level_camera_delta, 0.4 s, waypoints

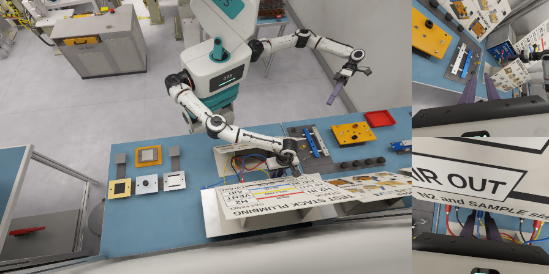R 339 924 257, 8 98 -16, -98 5 -17, 25. L 679 835 649, -40 61 -68, -52 -77 -37, 24. Base. Camera 1060, -1 89 46, 100 1 0

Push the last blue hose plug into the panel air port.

R459358524499512499505 L500500500
